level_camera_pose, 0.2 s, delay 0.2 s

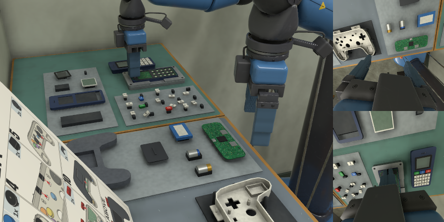R -83 419 903, 0 100 0, -31 0 95, 3. L 159 338 532, 0 100 0, 8 0 100, 94. Camera 448, 1 51 86, 100 -1 0
R479605476500600500469500595003 L540584383500600500508500600094

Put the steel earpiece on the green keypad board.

R473601474500600500469500595043
